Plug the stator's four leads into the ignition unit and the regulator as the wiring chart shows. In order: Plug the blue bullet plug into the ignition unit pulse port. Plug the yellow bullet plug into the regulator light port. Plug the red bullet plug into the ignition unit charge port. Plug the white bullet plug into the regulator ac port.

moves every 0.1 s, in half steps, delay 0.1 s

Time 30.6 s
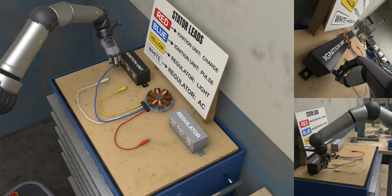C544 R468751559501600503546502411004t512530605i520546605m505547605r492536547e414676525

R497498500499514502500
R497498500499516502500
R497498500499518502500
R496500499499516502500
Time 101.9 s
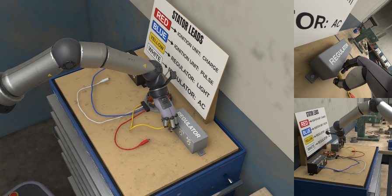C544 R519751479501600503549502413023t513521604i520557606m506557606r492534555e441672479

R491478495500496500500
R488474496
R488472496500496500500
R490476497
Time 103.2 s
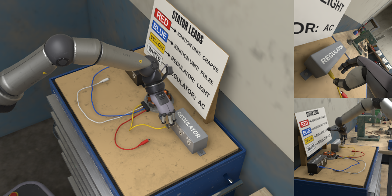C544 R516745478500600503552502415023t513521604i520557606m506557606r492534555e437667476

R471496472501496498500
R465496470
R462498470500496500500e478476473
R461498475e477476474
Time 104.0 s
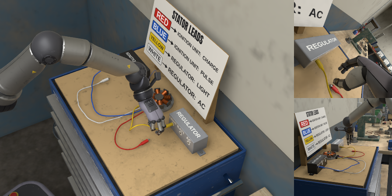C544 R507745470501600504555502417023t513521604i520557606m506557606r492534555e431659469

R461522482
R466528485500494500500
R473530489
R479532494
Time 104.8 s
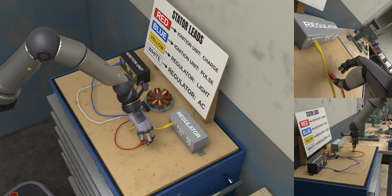C544 R498754466502600503559502419023t513521604i520557606m506557606r492534555e429657470

R496516505
R498510503
hold
hold
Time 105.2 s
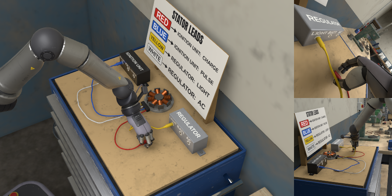C544 R498757467501600503559502419023t513521604i520557606m506557606r492534555e431659472

hold
R497498500
hold
R497500500t500503499i500497499m500498499
R497506500t500508498i499494498m500495498r500500499
R497510500t500503499i500497499m500498499r500500501
R497510500t500508498i500496499m500496499r500500499
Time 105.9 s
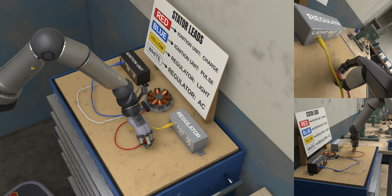C544 R498758467502600503559502419019t513524604i520554605m506555605r492534555e431659473

R497508500t501512496i499494498m499495498r500500497
R497506500t501514496i499493498m499494498r500500497
R496506502t501507498i499495499m500496499
Rt500501500i500498500m500499500r500500498
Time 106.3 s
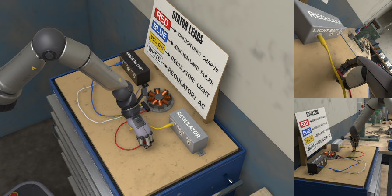C544 R498759466502600503559501419007t513531602i519551604m505551603r492534553e431660473

Rt500500501i500499500r500500498
Rt500498501m500501500r500500498
Ri500499501m500500501r500501498
Rt500497501i500500501m500501501
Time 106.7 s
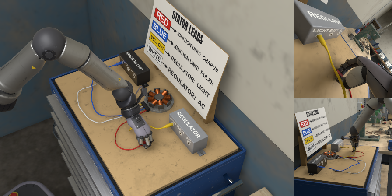C544 R498759466502600503559501419008t513530603i520551604m505552604r492534551e432660474

Rr500501500
R499506502t500497501r500500502
hold
Rr500499503
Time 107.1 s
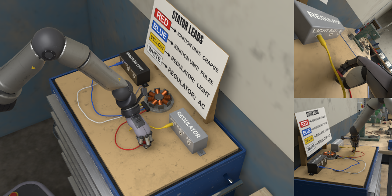C544 R498759466502600503559501419010t513529603i520551605m505552605r492535550e431660474

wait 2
Rt500503500i500498500m500498500r500500501
Rt501511496i499494498m500494498r500500499
Rt502519492i499490496m500490496r500500498
R498504503t502520491i498489495m500490495
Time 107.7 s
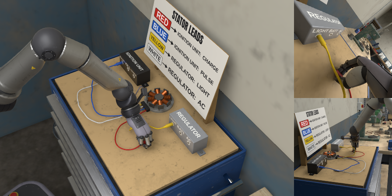C544 R498759466502600503559501419008t513530603i520550605m505551605r492534553e431660473

R498504503t502519492i498488496r500500498
R498504503r500500498
Rm499490496r500500498
Rr500500498
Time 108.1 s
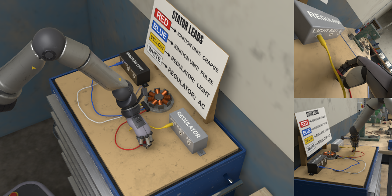C544 R498759466502600503559501419006t513531603i519550605m506550604r492534550e431660473

hold
hold
R496506502r500501499
hold
hold
hold
R496504502r500501499
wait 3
R499498502
R499496502
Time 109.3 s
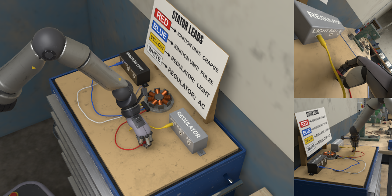C544 R498759466502600503559501419006t513531603i519549605m506550604r492536547e431660474

R497490500
R497484500
R497478500
R498476499
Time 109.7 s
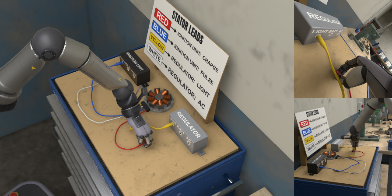C544 R498758466501600503559502419006t513531603i519549605m506549604r492536547e431659473

R500476500
R501480498
R500484500
R500488500
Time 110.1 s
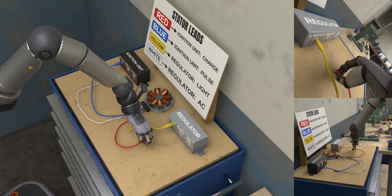C544 R498755466501600503559502419006t513531603i519549605m506549604r492536547e429658472

hold
hold
hold
hold
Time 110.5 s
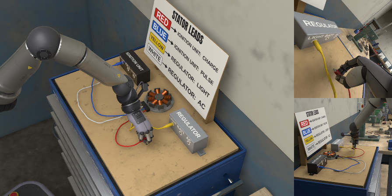C544 R498753466501600503559502419006t513531603i519549605m506549604r492536547e429657471

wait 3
R499498502
hold
hold
R498488503
R498474506
R494454511502502501500
R492442517e477480481
R491438521502504501500e475480483
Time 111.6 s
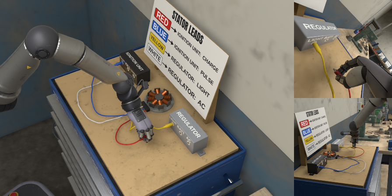C544 R498750467501600503558502419006t513531603i519549605m506549604r492536547e427656471

R489442524500504503500e476484489
R489452527499506502500e481486498
R486460530
R483466538500504500500
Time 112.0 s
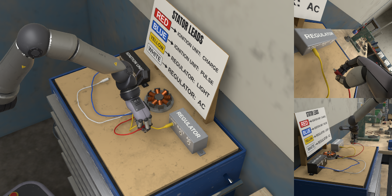C544 R497741470500600504557503418006t513531603i519549605m506549604r492536547e423653469

R481472543500504500500
R477476551500504500500
R476478555500504500500
R474480561500504500500
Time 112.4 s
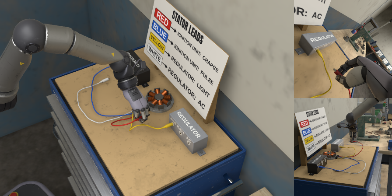C544 R494737476501600504555503416006t513531603i519549605m506549604r492536547e421651471

R472480564500504500500
R471482566e490496528
R469484568502504501500e492498527
R471488566502504501500e493500528
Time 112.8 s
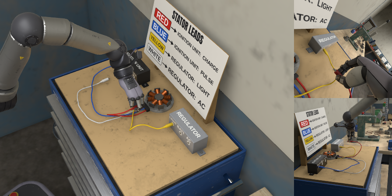C544 R490734486501600503553502415006t513531603i519549605m506549604r492536547e418649477

R472492564e492500532
R472496564500504500500e494502533
R471498562e495502535
R471502562e497504533
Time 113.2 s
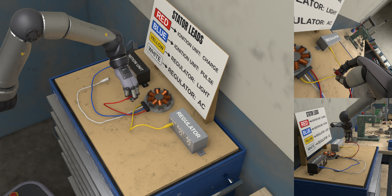C544 R486732496501600504551503414006t513531603i519549605m506549604r492536547e417649481

R471504562
R471506562
R471508562t503519492m498490495
R471510562
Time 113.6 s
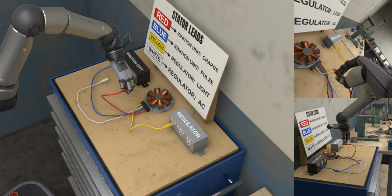C544 R482733506501600504550503414006t513531603i519549605m506549604r492536547e416650487

R471512562
R473514560m500492496
R473516560e501514534
R474518556
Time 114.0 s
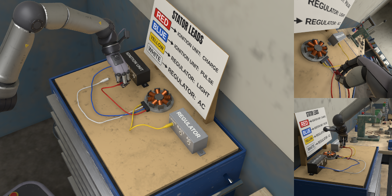C544 R478735516501600504550503414005t513531603i519549605m504549604r492536547e415651494

R475520554
R480522551
R483526550
R489534550
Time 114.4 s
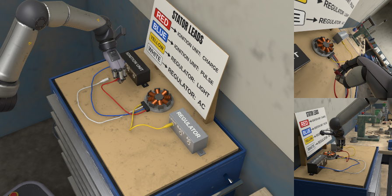C544 R475738524501600504550503414005t514531603i519549605m505549604r492536547e416654499

R496540550
R504544547
R510544542
R517538534
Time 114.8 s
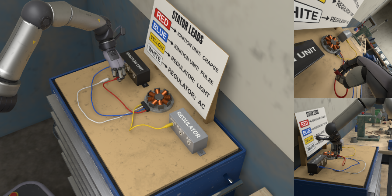C544 R474744532500600503550503414005t514531603i519549605m505549604r492536547e417659506

R517528526
R518518519
R513512513
hold
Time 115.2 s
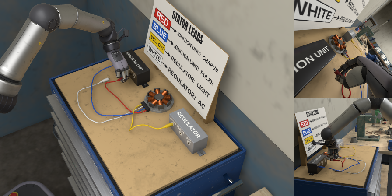C544 R477750537500600504550503414005t514531603i519549605m505549604r492536547e420665511

hold
hold
hold
hold
Rt501519492i499489495
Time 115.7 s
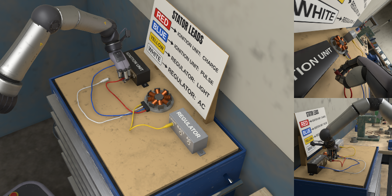C544 R478751538500600504550503414005t514531603i519549605m505549604r492536547e421666512

hold
R499498502
R502500501501498498500
R503500502
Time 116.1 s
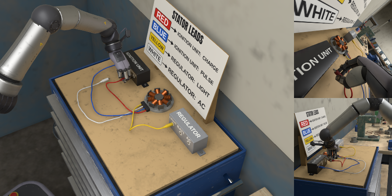C544 R478751538500600504550503414006t513531603i520549604m505549604r492536547e421666512

R506502502502498497500
R508502503502498494500e507502498
R509502505e506504499
R508502506502498494500
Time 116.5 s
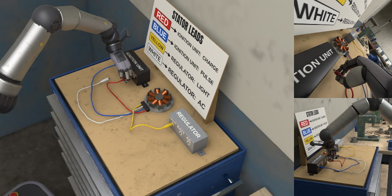C544 R480751538502600505552503414006t513531603i520549604m505549604r492536547e421666512

R506502505504500495500
R505500504504500495500
hold
hold
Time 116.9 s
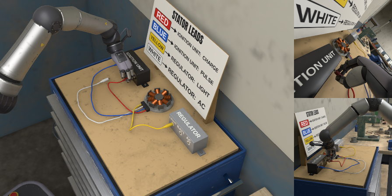C544 R481752539505600506552503415006t513531603i520549604m505549604r492536547e422667512

R499498502
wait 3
R500500500
hold
R503500500
R502498501
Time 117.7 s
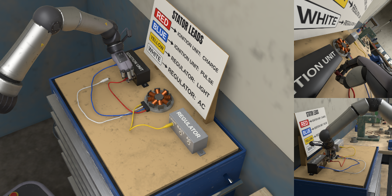C544 R481752539505600507552503415006t513531603i520549604m505549604r492536547e422667512

R502498501
R502498501
hold
hold
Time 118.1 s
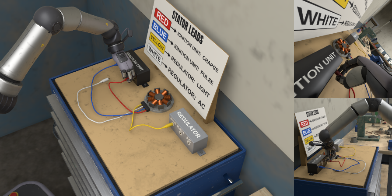C544 R482752540505600507552503415006t512531603i520549604m505549604r492536547e422667512

hold
Rt504519492
hold
hold
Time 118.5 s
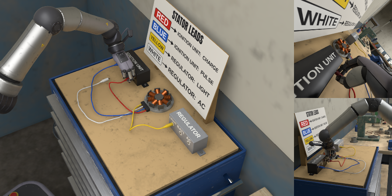C544 R482752539505600507552503415006t512531603i520548604m505549604r492536547e422668512

hold
R502498501
R503498502
hold
R505498504
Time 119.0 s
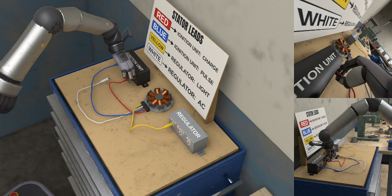C544 R482752540505600507552503415006t512531603i520548604m505549604r492536547e422668512

hold
hold
hold
hold
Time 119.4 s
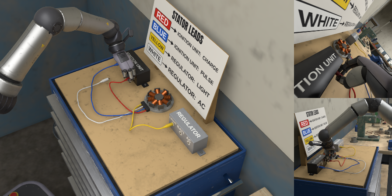C544 R483752540505600507552503415006t512531603i520548604m505550604r492536547e423668512

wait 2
R502500504
R503498505
R506498505t505520491i498491496
hold
R506500505
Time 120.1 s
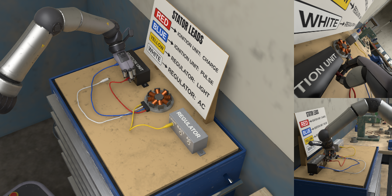C544 R483752540505600507552503415006t512531603i519548604m505550604r492536547e423668512

R506500505
hold
hold
hold
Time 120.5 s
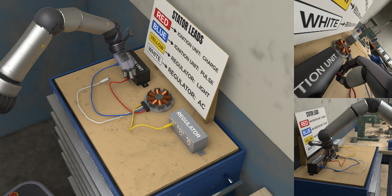C544 R483752540505600506552503415006t511531603i519548604m505550604r492536547e423669513

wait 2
R508498506t507519491i499490496m499490495
hold
R509498507
Rm501492496
hold
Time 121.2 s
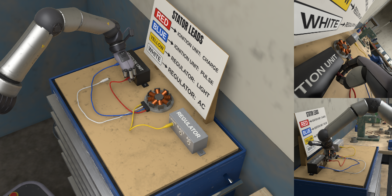C544 R483752540505600506552503415006t511531603i519548604m503549604r492536547e423669513

R508500506
hold
hold
Rt507520492m499491496
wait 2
R508500506
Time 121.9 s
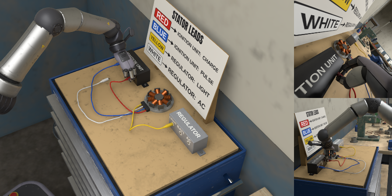C544 R484752540505600506552503414006t511531603i519548604m504549604r492536547e423669513

R509500507
hold
R511500509
hold
Rt509520491
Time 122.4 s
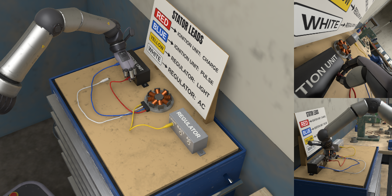C544 R484751540505600506552503414005t511531603i519548604m504549604r492536547e423669513

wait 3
R512502507
hold
R514502508
hold
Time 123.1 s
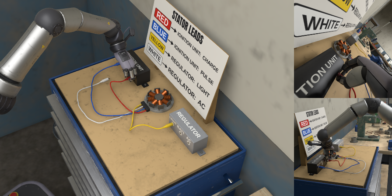C544 R484751540505600506552503415005t511531603i519548604m504549604r492536547e424670513

hold
hold
Rt510521490m500492496
hold
hold
R514502508
hold
R515502510
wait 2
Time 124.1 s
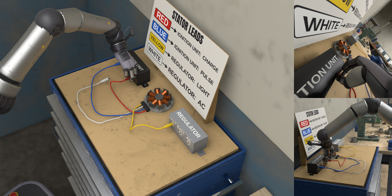C544 R484751541505600506552503414005t511531603i519548604m503549604r492536547e424670513

Rt509515494i499493498m501494498
Rt508509497i500496499m501497499r500500501
Rt505503500i501498500m501499500r500500502
Rt504502500i501499500m501500500r500499503
